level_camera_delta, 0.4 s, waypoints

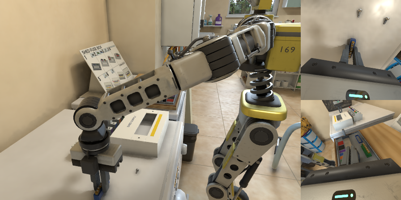R 92 326 1091, -39 36 -85, -91 -1 41, 3. L -129 404 386, 0 100 0, 97 0 -25, 13. Base. Camera 1277, 0 39 92, 100 1 0

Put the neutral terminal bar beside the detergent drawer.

R501508501502500498504 L500501500500500500487 B500500500
